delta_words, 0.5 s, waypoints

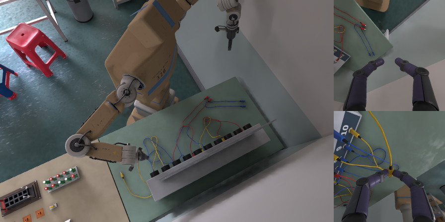R -134 1181 171, 9 98 18, -90 0 44, 6, tips 0 -9 145, 0 14 145. L 373 972 767, 21 98 -4, 18 0 98, 24, tips 0 21 146, 0 -20 146. Base. Camera 2144, 1 94 35, 100 -1 0

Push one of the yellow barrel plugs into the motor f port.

R right 79 down 2 away 12 cw 34 close 6t500516492i500477488 L right 0 tipaway 0 open 1t500500500i500500500 B500500500
